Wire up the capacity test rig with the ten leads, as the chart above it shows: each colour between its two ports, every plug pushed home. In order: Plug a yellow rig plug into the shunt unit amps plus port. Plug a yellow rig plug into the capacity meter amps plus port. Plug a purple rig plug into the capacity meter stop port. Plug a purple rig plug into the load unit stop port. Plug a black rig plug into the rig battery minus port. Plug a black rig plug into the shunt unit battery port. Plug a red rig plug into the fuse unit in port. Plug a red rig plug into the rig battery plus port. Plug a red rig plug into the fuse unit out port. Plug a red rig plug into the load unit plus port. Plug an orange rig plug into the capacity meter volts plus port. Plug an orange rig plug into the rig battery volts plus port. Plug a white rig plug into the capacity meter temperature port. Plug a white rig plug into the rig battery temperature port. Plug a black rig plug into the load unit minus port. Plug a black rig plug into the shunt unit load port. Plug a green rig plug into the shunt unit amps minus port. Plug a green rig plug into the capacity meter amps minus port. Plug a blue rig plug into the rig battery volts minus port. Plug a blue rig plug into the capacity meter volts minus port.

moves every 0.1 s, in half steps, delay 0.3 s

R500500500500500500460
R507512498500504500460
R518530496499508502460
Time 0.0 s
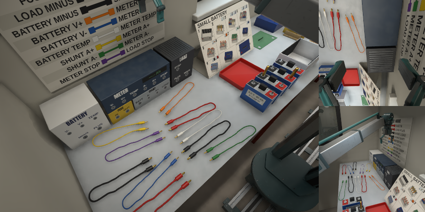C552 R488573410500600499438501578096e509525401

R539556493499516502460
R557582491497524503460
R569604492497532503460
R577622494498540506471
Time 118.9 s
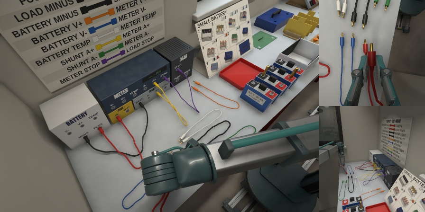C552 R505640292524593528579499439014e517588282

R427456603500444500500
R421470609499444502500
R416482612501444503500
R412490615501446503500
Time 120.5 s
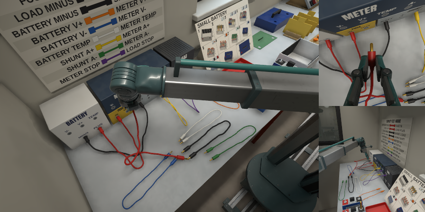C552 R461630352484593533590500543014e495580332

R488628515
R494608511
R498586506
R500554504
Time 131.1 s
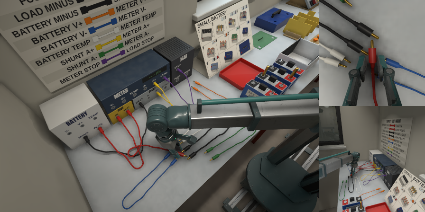C552 R506669321530595489468499405017e515612325

R500494500
R500480500
R501462503500506500500
R504438508500522500500
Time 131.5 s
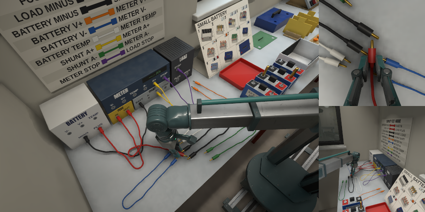C552 R506669321530595489468499405014e515612325

R508418514498542499500
R510402519499560497500
R511394521500574496500
R508388518500580496500
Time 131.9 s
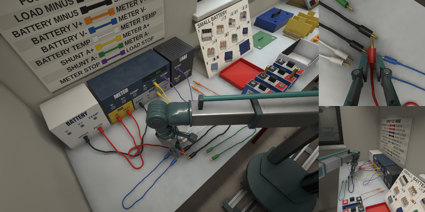C552 R506663321529595488464499407014e515608325

R507388515498584495500
R510386512497584497500
R514388514497584497500
R516392519497582497500
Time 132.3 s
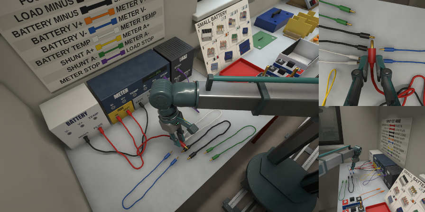C552 R508647324524594477432500427014e519595332

R520402527497580497500
R525414535497578497500
R533426544496578499500
R542444554496580499500
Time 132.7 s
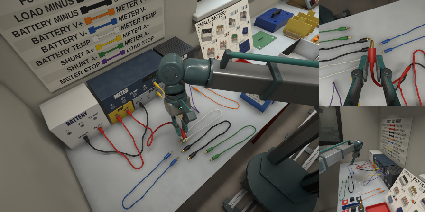C552 R511630326513594468407500463014e527581339

R551462564496580499500
R558478573496580499500
R564490581498580499500
R568498587498580499500
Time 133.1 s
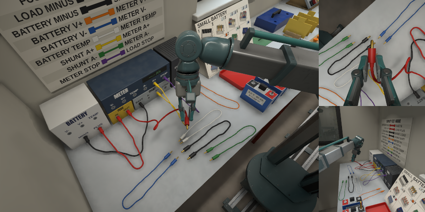C552 R516619332499593463400501503014e538571346

R566502591498580499500
R559502593500578500500
R549504593500574500500
R530508592500572500500
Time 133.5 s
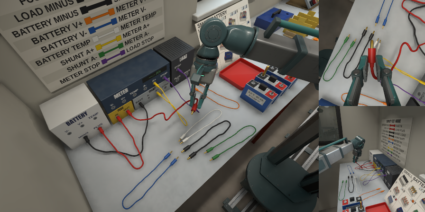C552 R526617344484592465410501544014e555569355

R515516591500572500500
R503526589501574498500
R497532588501578498500
R495536588503580499500
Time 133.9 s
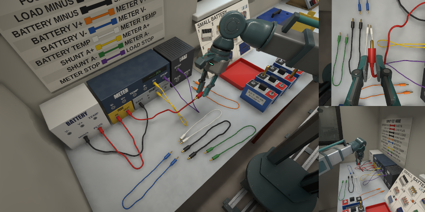C552 R533618357472592473434502575014e569570362

R495536592503580499500
R497538595503580499500
R498536597501582498500
R496532597501584498500
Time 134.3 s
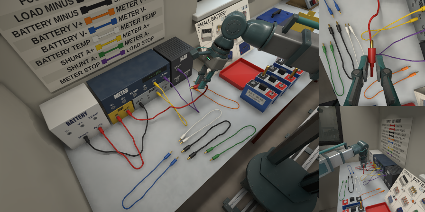C552 R532622370464592486469502595014e574574368

R495528594501584498500
R495526592503584499500
R495524592503584499500
R497524593503586499500
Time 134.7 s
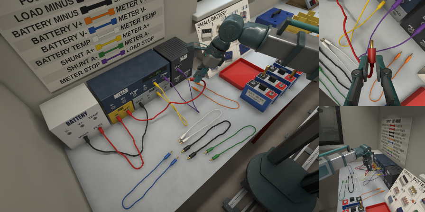C552 R532628385463593502512502599014e574578372

R496528590501582498500
R495540583501574498500
R492558572501560498500
R488588555501540498500
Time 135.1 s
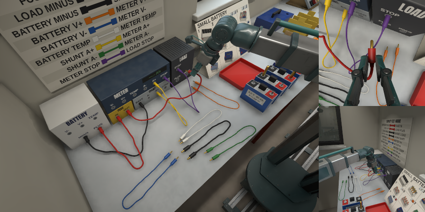C552 R531632399468593519554501584014e571581377

R484612537
R483622517
R480614503
R472594494
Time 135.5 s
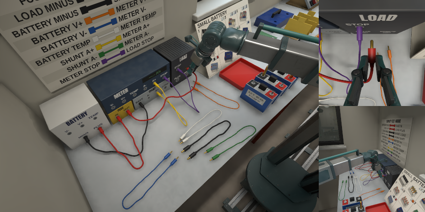C552 R529641410476593527577501564014e565588382

R466572489
R463552486
R467534486
R476520489
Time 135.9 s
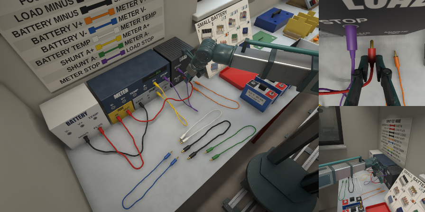C552 R526658411477593528578500562014e561602384

hold
R494504498
hold
hold
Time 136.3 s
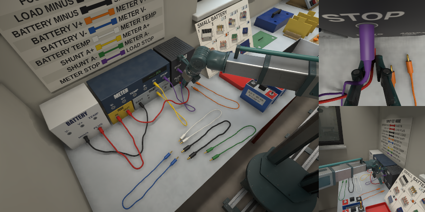C552 R521664409477593528578500563014e556608383

R499498502
R497496503
R495492507
R492494510
R491494512
R491498512
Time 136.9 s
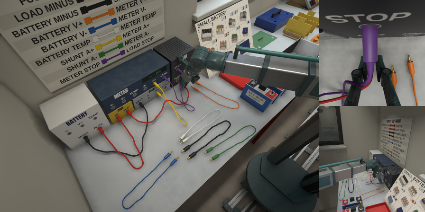C552 R520664409477593528578501563014e556608383

R491498512
R488500515
R485500518
R483502523503500503500
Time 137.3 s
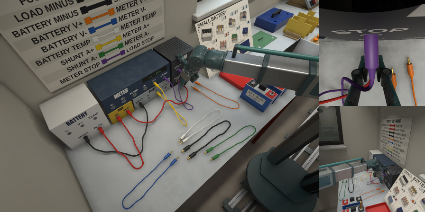C552 R519663410477593528578500563014e554608384

R479502526
R476502530
R497502501500500500500
hold
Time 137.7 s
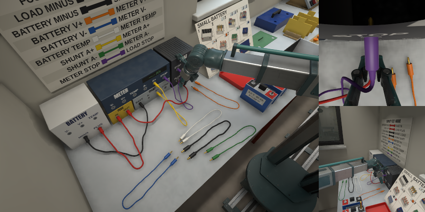C552 R519663410478594526578500563014e553607385

hold
hold
R499504504
hold
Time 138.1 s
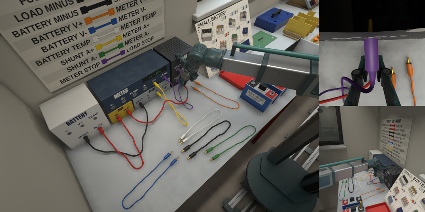C552 R519662410479594526578500562014e553607385

R499504502502500501500
R503504499507500505500
R504504495512500509500
R506504496515500512500
R504500495515500512500
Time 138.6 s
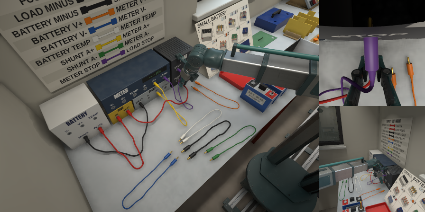C552 R519663410478594526578501562014e554607385

hold
hold
hold
hold
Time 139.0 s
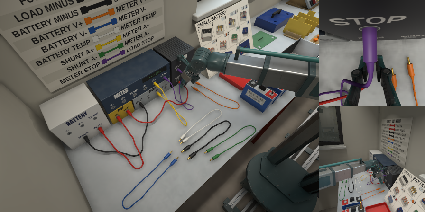C552 R520663410474591532578500562014e557609381

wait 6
R500498500
R499498504
R495498507
R494500511
R491500512
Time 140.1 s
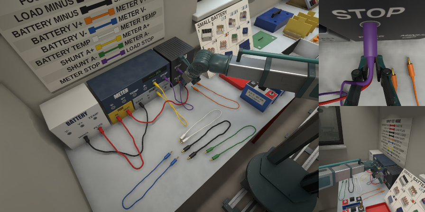C552 R520663409472590534578500562014e558610380

R491500514
R488500515
R488502515
R487500517
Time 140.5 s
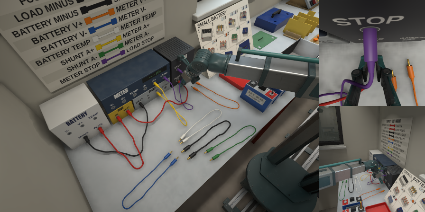C552 R520663410472590534578500563014e557609381

R485500518
R485500518
R483500522
R482500525
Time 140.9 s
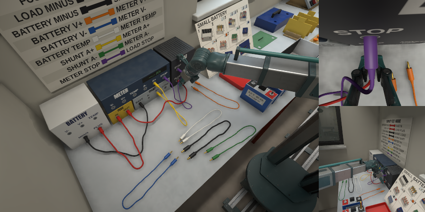C552 R518663412473590534578500563014e556609382

R479502526
R479502526
R480502525
R497502501502500501500
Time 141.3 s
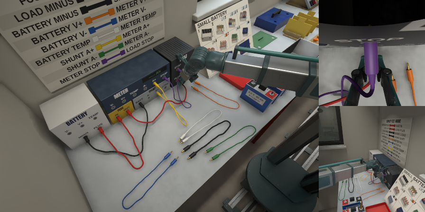C552 R518663412474591533578500563014e555609383

hold
hold
hold
hold
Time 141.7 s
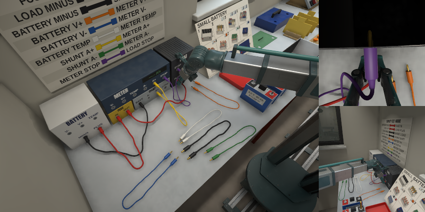C552 R517662413474591533578500563014e554609384

R499502504
R500500500
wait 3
R500500500500500500515
R500500500500500500511
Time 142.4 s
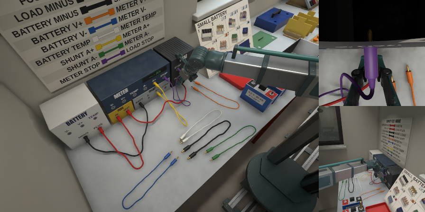C552 R517662413473590534578500563014e555609384

hold
hold
R501500498
R506496489501500503500
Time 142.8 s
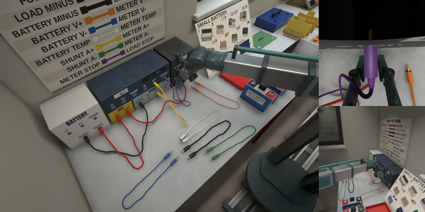C552 R517662413473590534578500563027e555609383

R517490478
R531478473
R544464474502500501500
R552442485
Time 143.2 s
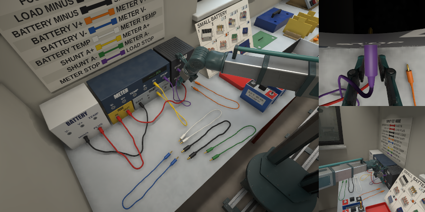C552 R518662412473590534578500563025e555609383

R553422496
R544396503
R532384506
R533406510498498499500
